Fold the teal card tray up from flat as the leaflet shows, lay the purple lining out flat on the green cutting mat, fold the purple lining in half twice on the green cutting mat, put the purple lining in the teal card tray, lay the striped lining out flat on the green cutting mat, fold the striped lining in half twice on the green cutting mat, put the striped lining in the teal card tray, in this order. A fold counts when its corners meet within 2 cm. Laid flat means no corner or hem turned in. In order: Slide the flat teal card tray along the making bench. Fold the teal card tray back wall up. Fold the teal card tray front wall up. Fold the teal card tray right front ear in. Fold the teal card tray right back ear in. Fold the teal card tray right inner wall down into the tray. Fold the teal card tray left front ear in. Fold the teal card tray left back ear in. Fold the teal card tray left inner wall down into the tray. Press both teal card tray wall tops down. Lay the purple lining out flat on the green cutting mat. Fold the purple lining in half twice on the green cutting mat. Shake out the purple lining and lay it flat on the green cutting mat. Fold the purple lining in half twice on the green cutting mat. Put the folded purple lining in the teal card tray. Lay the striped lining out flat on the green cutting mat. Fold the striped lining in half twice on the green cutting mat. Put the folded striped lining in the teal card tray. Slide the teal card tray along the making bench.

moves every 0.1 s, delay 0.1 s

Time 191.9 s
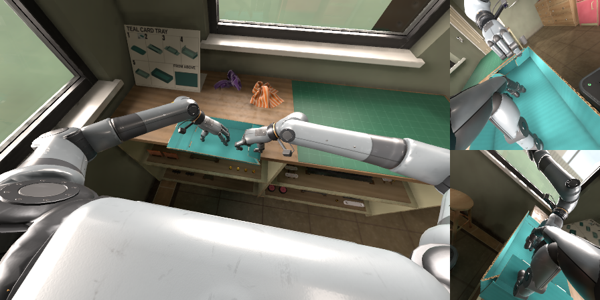C560 R526643331486599503403486520028t517516608i527577609m506544575r487540567e616567271 L488653350504600500401504513096t517511621i529394623m506393624r482393621e403583298 E510560

hold
Lm500512503
hold
R501508502
hold
Rt499496500
hold
hold
Lm500513503
hold
hold
Rt499496500
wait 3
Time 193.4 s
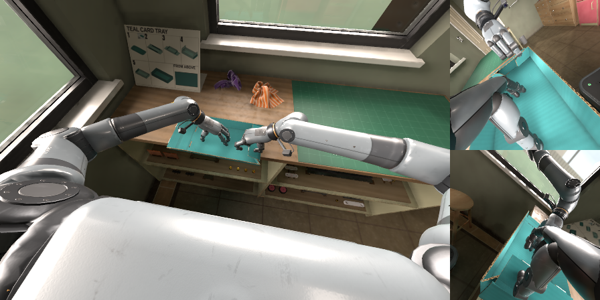C560 R526643331486599503403486520028t517515608i527577609m506544575r487540567e616567271 L488653350504600500401504513096t517511621i529394623m506393624r482393621e403583298 E510560

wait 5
R503508502499501499500t499495500
R505508501
R506508501499500497500
R506509501499500496500
R505510501498500495500t500497499
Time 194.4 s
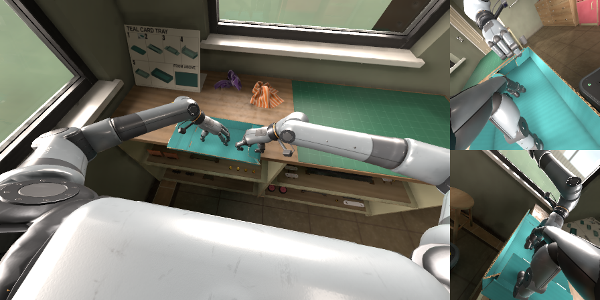C560 R528643330490599503403490521030t517514608i527577609m506544575r487540567e616566271 L488653350504600500401504513096t517511621i529394623m506393624r482393621e403583298 E510560

R505511501498500494500
R503512501497500492500e495497509
R502513501497500490500t500497499 Lm500514504
R502515502497500489500
R502516501497500490500
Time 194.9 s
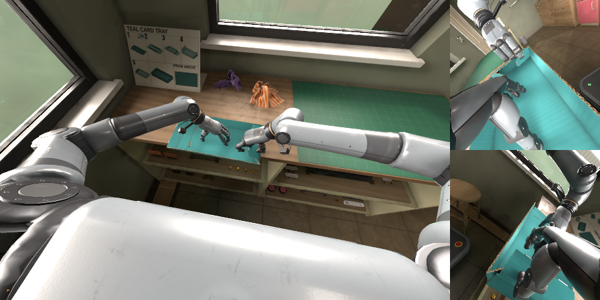C560 R529644330503600500402503521029t517514608i527577609m506544575r487540567e614564276 L488653351504600500401504513096t517510621i529394623m506393624r482393621e403583298 E510560

R502515501498500494500t500498500 Lm500514503
R503513501498500498500 Lt501498501m500514502
R503513501
hold
hold
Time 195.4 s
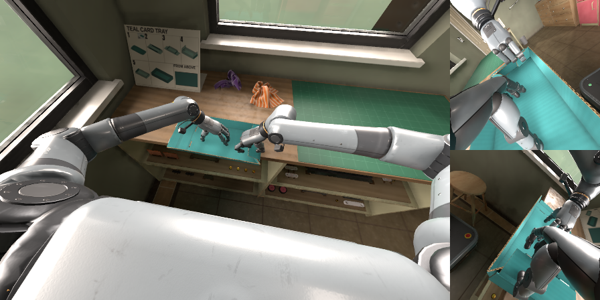C560 R529645331514599498403514521029t517515608i527577609m506544575r487540567e611563279 L489653351504600500401504513096t517511621i529394623m506394625r482393621e403583298 E510560

Lm500512502
hold
hold
hold
hold
Lm500512502
hold
hold
hold
hold
Rt500498500
Lm500512503
hold
hold
hold
Rt500499500
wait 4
Lt501497500
hold
R502511501
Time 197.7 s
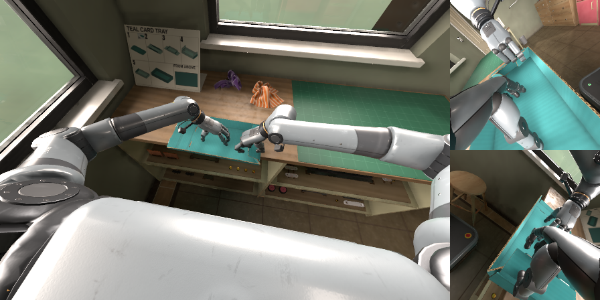C560 R529645331514599498403515521028t517515608i527577609m506544575r487540567e611563279 L488653351504600500401504513096t517510622i529394623m506393624r482393621e403583298 E510560

R501507501500500502500t500498501 Lt501497501
R501502501500500504500
R501497501500500506500
R501492502501500507500
R500489502501500509500t501500500 Lt500496501
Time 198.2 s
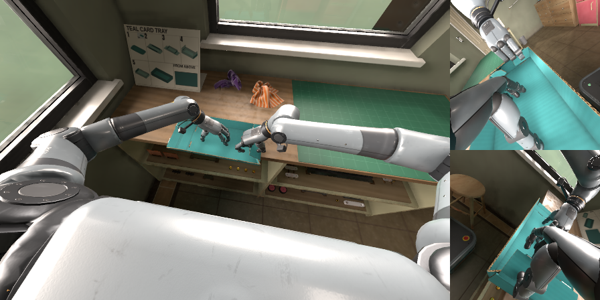C560 R529643330509600498403509520030t517513608i527577609m506544575r487540567e613563277 L488653350504600500401504513096t518511622i529394623m506393624r482393621e403583297 E510560

R502487502501501509500
R504486501502501509500t501501499
R507487501502500509500 Lm500511503
R511488500501500509500t500502499
R513489500501500509500
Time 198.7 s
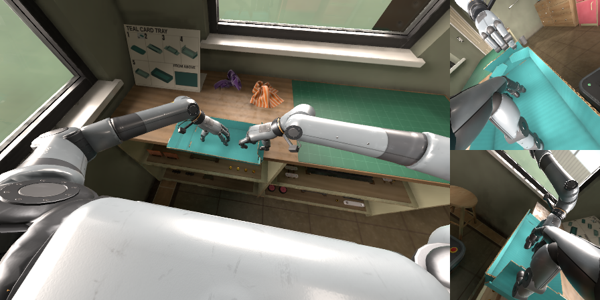C560 R531635329492600502403492521029t518514608i527577609m506544575r487540567e618560270 L488653350504600500401504513096t518511622i529394623m506393625r482393621e403583298 E510560

R515490499501500507500t499501500
R515491499500500505500
R516491500
R516492500
R514494500
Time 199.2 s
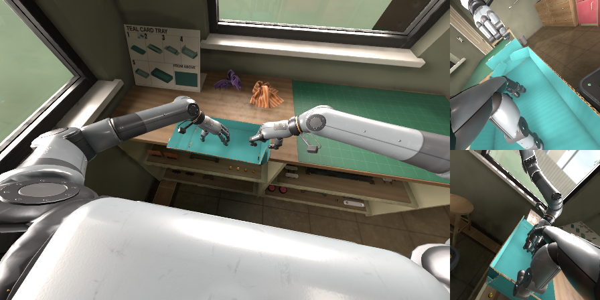C560 R540629328483598504404482521028t517516608i527577609m506544575r487540567e624557261 L488653350504600500401504513096t517510622i529394623m506393625r482393621e403583297 E510560

R510496501
R505498502
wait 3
Lt499497501
hold
Lm500511502
hold
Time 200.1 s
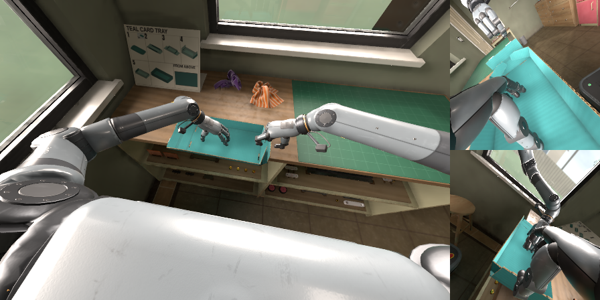C560 R543627327483598504404483521028t517516608i527577609m506544575r487540567e625555257 L488653350504600500401504513096t517511622i529394623m506393624r482393621e403583297 E510560

hold
Lt499497500
hold
Lm500510503
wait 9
Lm500512503
Lt500498500
L494519497
L494513497497500504500
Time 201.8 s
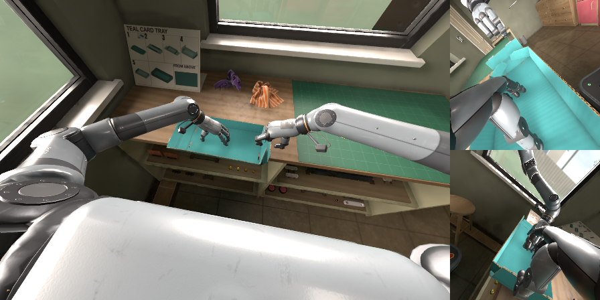C560 R543627327483598503404483521028t517516608i527577609m506544575r487540567e625555257 L488653350504600499401504513096t517510621i529394623m506392624r482393621e403583297 E510560

L495504496498499504500
L496496496499498505500
L498488497500496506500t500502501
L500484497500491505500t500504500
L502485496500487504500m500493498
